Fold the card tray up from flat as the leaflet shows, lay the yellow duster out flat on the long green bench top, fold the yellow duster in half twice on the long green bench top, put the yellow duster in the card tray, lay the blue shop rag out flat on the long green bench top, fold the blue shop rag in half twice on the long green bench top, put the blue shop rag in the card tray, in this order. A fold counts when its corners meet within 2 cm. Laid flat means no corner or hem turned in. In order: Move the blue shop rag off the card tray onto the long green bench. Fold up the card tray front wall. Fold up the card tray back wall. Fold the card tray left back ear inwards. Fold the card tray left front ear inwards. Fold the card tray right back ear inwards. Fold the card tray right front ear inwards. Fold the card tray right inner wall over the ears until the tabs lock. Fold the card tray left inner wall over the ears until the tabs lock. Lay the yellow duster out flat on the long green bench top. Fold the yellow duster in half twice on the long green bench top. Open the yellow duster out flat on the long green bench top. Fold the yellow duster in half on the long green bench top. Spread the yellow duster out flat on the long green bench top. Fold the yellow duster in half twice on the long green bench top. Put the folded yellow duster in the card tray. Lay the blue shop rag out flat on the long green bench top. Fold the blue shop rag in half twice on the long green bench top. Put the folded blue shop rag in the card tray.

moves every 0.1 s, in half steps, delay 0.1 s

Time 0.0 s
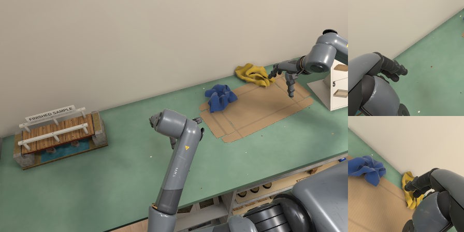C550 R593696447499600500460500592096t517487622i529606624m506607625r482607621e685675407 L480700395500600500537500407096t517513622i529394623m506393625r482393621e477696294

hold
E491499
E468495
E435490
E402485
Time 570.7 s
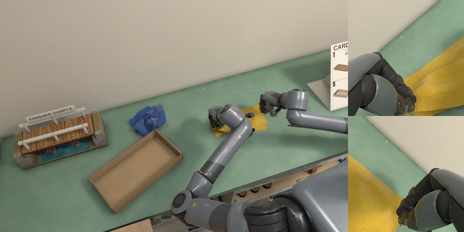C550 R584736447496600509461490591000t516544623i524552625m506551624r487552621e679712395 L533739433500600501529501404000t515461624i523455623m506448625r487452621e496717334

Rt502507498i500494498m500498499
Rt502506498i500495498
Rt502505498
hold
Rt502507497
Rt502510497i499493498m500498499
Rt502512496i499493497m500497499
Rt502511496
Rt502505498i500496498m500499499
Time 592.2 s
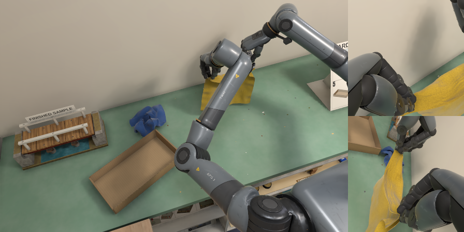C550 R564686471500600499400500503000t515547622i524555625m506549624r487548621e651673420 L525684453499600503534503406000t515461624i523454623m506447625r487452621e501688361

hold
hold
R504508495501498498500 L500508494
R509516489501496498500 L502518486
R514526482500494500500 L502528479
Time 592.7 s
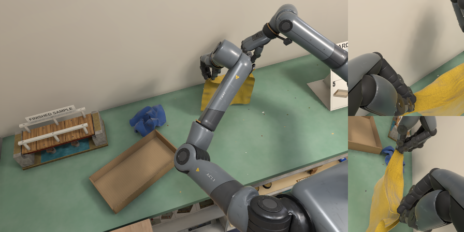C550 R564687470501600499400501502000t515547622i524555625m506549624r487548621e651673420 L525686452499600503534503406000t515461624i523454623m506447625r487452621e501689361

R514534476500492500500 L504534474
R513538473501492498500 L505538472
R513536473500492496500 L508538471
R511534472500492494500 L510536472
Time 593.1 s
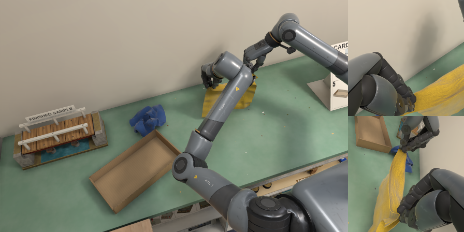C550 R567695465502600500400502496000t515547622i524555625m506549624r487548621e656678419 L526693447499600503534503406000t515461624i523454623m506447625r487452621e499695356

R512534470500490494500 L510536470
R512534470500490494500 L512534470e488522476
R514534471500492494500 L514534471
R512534470500494496500 L512534470
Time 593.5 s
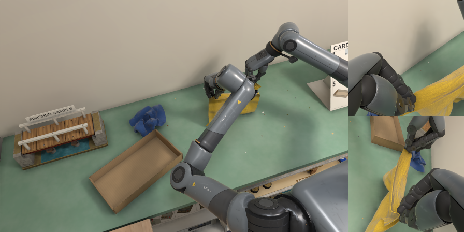C550 R570702459506600501401506490000t515547622i524555625m506549624r487548621e660681417 L529701440499600503534503406000t515461624i523454623m506447625r487452621e497701351

R513534469500494496500 L512536470
R513534469500492496500 L511534468
R511532468500492496500 L511534468
R511532468500494496500e521506491 L511534468
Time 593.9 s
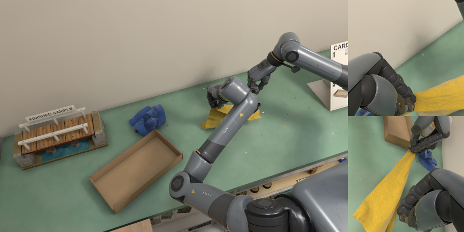C550 R573709452509600501402509484000t516548622i524553624m506549624r487548621e665685415 L531708434499600503534503406000t515461624i523454623m506447625r487452621e496706345

R512534470500494496500 L513534469
R512532470500494496500t502507497i500495498m500498499r500504500 L515532469
R511534468500494496500 L515534469
R512532470500494496500t502508497 L513534469
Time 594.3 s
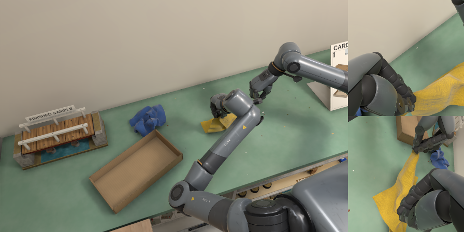C550 R575717446513599502403513480000t516548622i524553624m506550624r487549621e669687413 L534716427499600503534503406000t515461624i523454623m506447625r487452621e495711339

R512534470500494496500t502509496 L513532469
R512532470502494496500i500494498m500497498 L513532469
R513534469502494496500 L515534469
R513534469502496496500t502510495 L514536471
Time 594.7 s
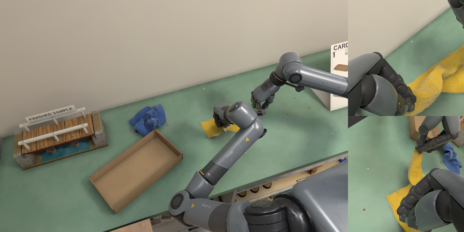C550 R578724439515599503404516476000t516548622i524553624m506550624r487551621e673689411 L537723420499600503534503406000t515460624i523454623m506447625r487452621e495715333

R512536470500496496500 L512534470
R510536470500494496500t502510496 L510534470502500501500
R510534470502494496500 L510536470
R510534470502494496500 L513536469
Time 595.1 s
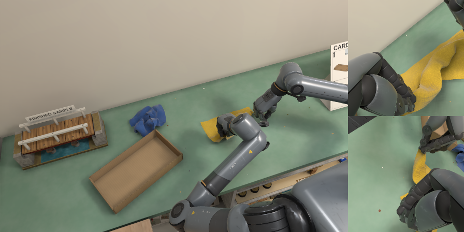C550 R581732433518598505406519472000t516548621i524553624m506550624r487551621e676692409 L540730414498600504534504406000t515460624i523454623m506447625r487452621e495719326

R512534470502494496500 L513534469502500501500
R512534470501494498500 L513534469e494506467
R511532468501494498500 L513534469502500501500
R512530466500494500500 L513534469504500502500
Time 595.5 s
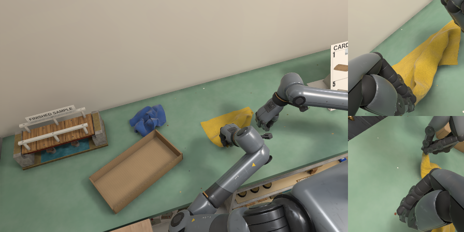C550 R583739426520598506407521468000t516548622i524553624m506550624r487551621e679694406 L542738407498600505534506406000t515460624i523454623m506447625r487452621e495721319

R510528465499494502500 L516530468506500502500
R510524465 L514526467504500502500
R507520468497498503500 L513522469502500501500
R504514476 L511516474502500501500
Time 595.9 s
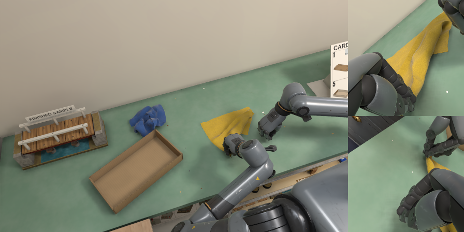C550 R585745419519598507408520465000t516548622i524553624m506550624r487551621e683696403 L545744400497600508534509406000t515460624i523454623m506447625r487452621e495723312

R501510481498500504500 L507510483
L504506491
R502502496
hold
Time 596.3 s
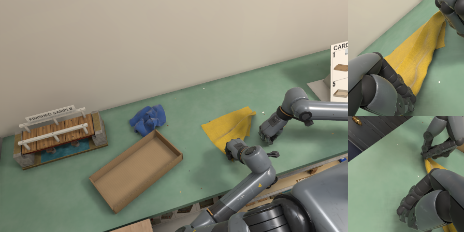C550 R586746416517598506408518465000t516548622i524553624m506550624r487551621e685697401 L547746397496600509534510406000t515460624i523454623m506447625r487452621e495724308

hold
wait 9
R498492504498504504500t502507497i500496498m500499499r500502500
R496484509498512510500t501492501i501507500m500509501r499512501
R493474512496518514500t501476502i502520501m500522502r498517500
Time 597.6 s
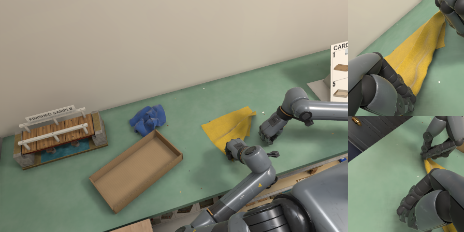C550 R585746416516599505408517466000t516548622i524553624m506550624r487552621e685697401 L547746397496600509534510406000t515460624i523454623m506447625r487452621e495724308

R491470516495522517500t501470502i502523501m500527502r498519500
R490470518496524520500t500475501m500518500
R486474518497526518500m500508499r499510500
R480482518499526517500m500502499
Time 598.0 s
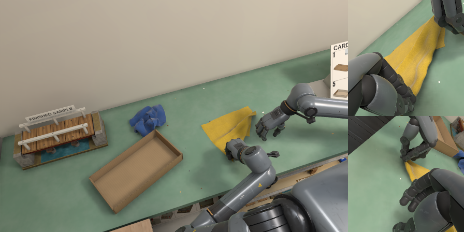C550 R583740419504600501402504480036t517522624i526575625m506575626r485571621e689697398 L547746397496600509534510406000t515460624i523454623m506447625r487452621e495724308

R472492516501526518500
R469496517503526519500
R469500517504526517500
R467500517504526517500
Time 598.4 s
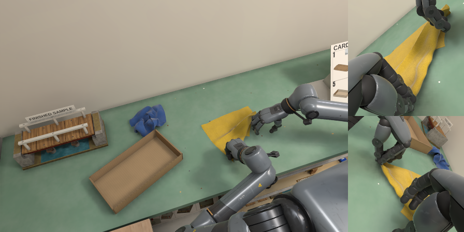C550 R577737423491600501400491500044t517517623i526577625m506577625r485577621e690700395 L547746397496600509534510406000t515460624i523454623m506447625r487452621e495724308

R467500517504526517500
R469500517504526517500
R469500517504526517500
R466500519504526517500
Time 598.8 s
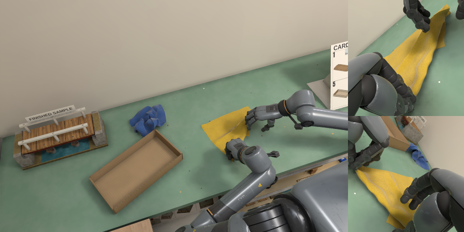C550 R570737427480598506404479519044t517517623i526577625m506577625r485577621e687708392 L547746397496600509534510406000t515460624i523454623m506447625r487452621e495724308

R466502519504526517500
R469508517504524517500
R470516514505522515500
R478528510502514510500
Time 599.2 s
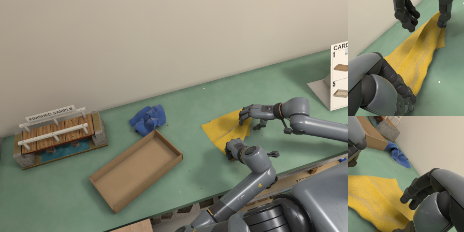C550 R563738431470594513413467536044t517517623i526577625m506577625r485577621e681719387 L547746397496600509534510406000t515460624i523454623m506447625r487452621e495724308

R487536505501506503500
R494532504
R497524501
R500514500
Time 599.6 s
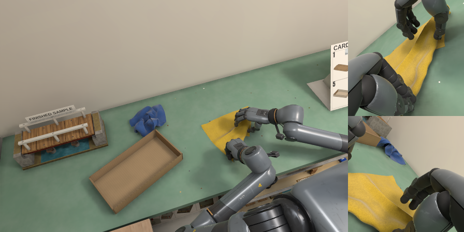C550 R559744433467593516417463541044t517517623i526577625m506577625r485577621e677725382 L547746397496600509534510406000t515460624i523454623m506447625r487452621e495724308

R500504500
hold
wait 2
R500502500
R500506500
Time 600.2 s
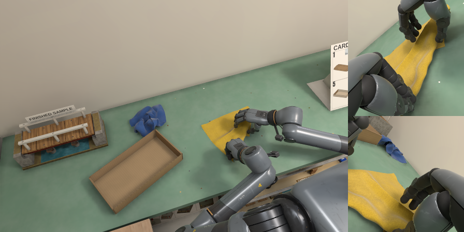C550 R559746433467593516417463541044t517517623i526577625m506577625r485577621e677726382 L547746397496600509534510406000t515460624i523454623m506447625r487452621e495724308

R498510499
R498510499
R500506500
R500506500
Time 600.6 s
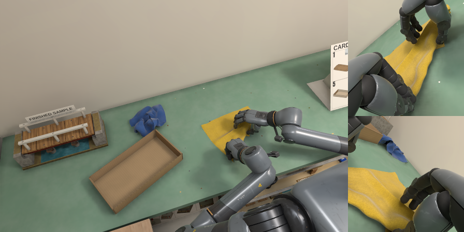C550 R559747433467593517417463541044t517517623i526577625m506577625r485577621e676726381 L547746397496600509534510406000t515460624i523454623m506447625r487452621e495724308

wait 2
R500504500
R505504498t500498501 L498502499
R511502494 L497502497
R517502490 L498502495
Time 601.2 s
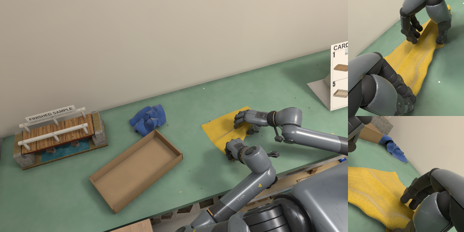C550 R560747433467593516417463541042t517519623i526577625m506577625r485577621e677726381 L547746397496600509534510406000t515460624i523454623m506447625r487452621e495724308

R522502488t500496500 L498502495
R525502487 L496502494
R525502487t500495500 L496502494
R525502487 L496502494
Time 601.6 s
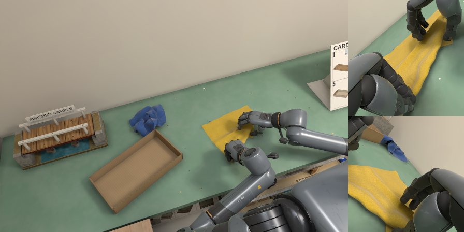C550 R564747430467593517417463541042t517518624i526577625m506577625r485577621e681725378 L546747396496600509534510406000t515460624i523454623m506447625r487452621e494724306

R526502485 L496504494
R526504485 L495502496
R526504485 L495502496
R527502487 L496502494
